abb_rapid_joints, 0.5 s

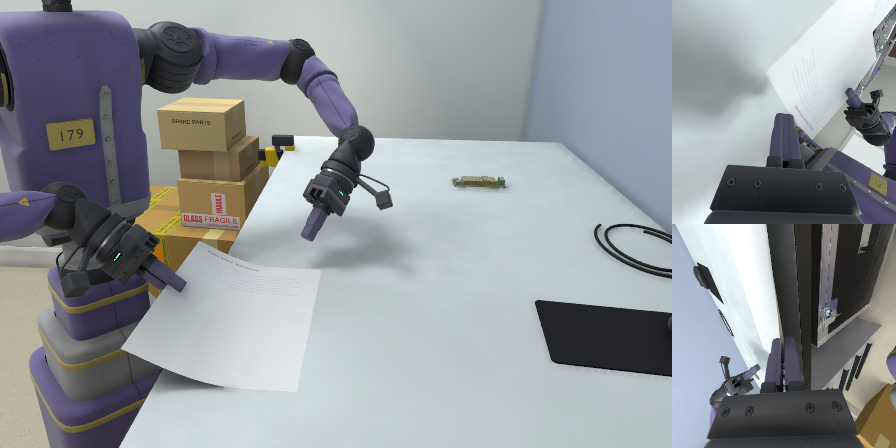R joints 61 41 -101 133 0 -59 -22, 304 18 796, 56 54 -63, -45 -44 -77, 2. L joints 52 88 -76 98 138 -53 -10, 294 265 802, 13 -70 -71, 12 -70 71, 0. Torso joints 287. Camera 943 -249 1176, -69 61 -40, 66 75 1
T_ROB_R: MoveAbsJ [60.8,40.6,-100.5,132.7,0.0,-58.5,-22.1], vmax, fine, tool0;
T_ROB_R: g_MoveTo 1.6;
T_ROB_L: MoveAbsJ [51.5,87.7,-76.2,97.9,137.7,-53.4,-10.4], vmax, fine, tool0;
T_ROB_L: g_MoveTo 0.0;
Set_torso [287.2];

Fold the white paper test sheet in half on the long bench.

T_ROB_R: MoveAbsJ [83.4,31.8,-91.1,135.6,49.6,-77.3,-28.9], vmax, fine, tool0;
T_ROB_R: g_MoveTo 0.0;
T_ROB_L: MoveAbsJ [51.5,87.8,-76.2,98.0,137.7,-53.4,-10.4], vmax, fine, tool0;
